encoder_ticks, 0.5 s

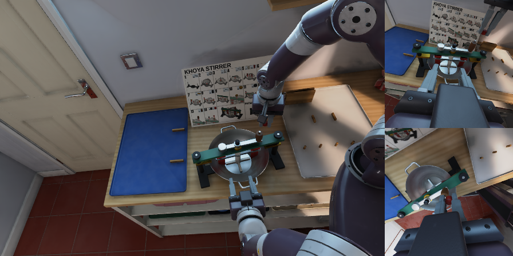R joints 31 8 37 108 -1 27 55, 329 -355 266, 0 0 -100, -100 -7 0, 17. L joints -26 12 83 71 -50 -58 11, 381 -131 228, 29 -87 -40, -95 -32 0, 51. Torso joints 906. Base. Camera 339 147 937, 29 -52 -80, -95 -26 -18
2406,2140,2466,3275,2041,2358,2677,17,1751,2187,2998,2857,1474,1392,2173,51,906,0,0,2048

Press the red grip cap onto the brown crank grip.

2370,2172,2474,3253,2047,2339,2704,0,1750,2187,2998,2857,1474,1392,2172,51,906,0,0,2048
